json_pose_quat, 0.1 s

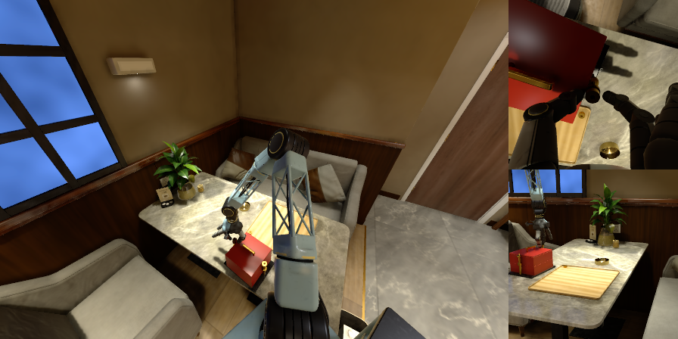R 600 -132 161, 0 0 -100, 83 56 0, 34, tips 0 -30 176, 30 125 157, 0 27 178, -30 125 157. Base. Camera 12 151 1089, 67 -50 -55, -60 -80 0
{"arm": {"position": [0.600, -0.132, 0.161], "rotation": [0.001, 0.469, 0.883, -0.002], "gripper": 0.034, "thumb": [0.000, -0.030, 0.176], "index": [0.030, 0.125, 0.157], "middle": [0.000, 0.027, 0.178], "ring": [-0.030, 0.125, 0.157]}, "base": [0.000, 0.000, 0.000]}

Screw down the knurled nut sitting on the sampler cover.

{"arm": {"position": [0.600, -0.133, 0.160], "rotation": [0.002, 0.283, 0.959, -0.001], "thumb": [0.000, -0.029, 0.176], "ring": [-0.030, 0.124, 0.157]}}
